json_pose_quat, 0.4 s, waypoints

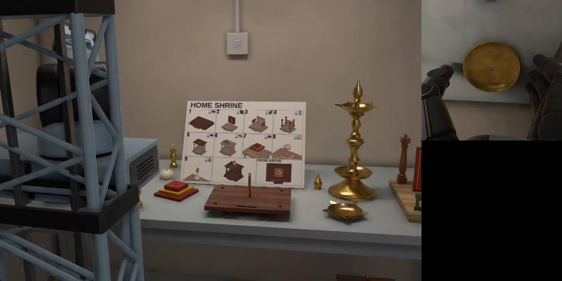R 804 547 37, 0 0 -100, -10 100 0, 139, tips 0 -82 176, 30 80 178, 0 80 178, -30 80 178. Camera -702 -481 521, 93 26 -25, 26 -96 -2
{"arm": {"position": [0.804, 0.547, 0.037], "rotation": [0.001, 0.049, -0.999, -0.001], "gripper": 0.139, "thumb": [0.000, -0.082, 0.176], "index": [0.030, 0.080, 0.178], "middle": [0.000, 0.080, 0.178], "ring": [-0.030, 0.080, 0.178]}}

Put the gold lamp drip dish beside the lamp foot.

{"arm": {"position": [0.804, 0.547, 0.023], "rotation": [-0.002, 0.050, -0.999, -0.001], "ring": [-0.030, 0.081, 0.178]}}
